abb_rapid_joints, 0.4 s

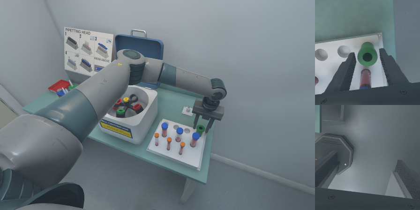R joints -5 121 25 115 -55 92 -146, 417 -437 480, 0 0 -100, 0 -100 0, 128. L joints 86 9 -105 84 87 -74 75, 608 -36 91, 0 0 -100, -2 -100 0, 52. Torso joints 767. Base. Head 21 45. Camera 131 26 694, 66 25 -71, 35 -94 0
T_ROB_R: MoveAbsJ [-5.0,120.6,24.9,115.2,-54.6,92.1,-145.9], vmax, fine, tool0;
T_ROB_R: g_MoveTo 128.0;
T_ROB_L: MoveAbsJ [86.2,8.6,-105.0,84.3,87.5,-74.0,75.2], vmax, fine, tool0;
T_ROB_L: g_MoveTo 52.1;
Set_torso [767.1];
Set_base [0.0,0.0,0.0];
Set_head [20.7,45.2];

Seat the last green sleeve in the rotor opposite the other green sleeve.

T_ROB_L: MoveAbsJ [86.2,8.5,-105.0,84.1,87.6,-74.1,75.1], vmax, fine, tool0;
T_ROB_L: g_MoveTo 36.1;
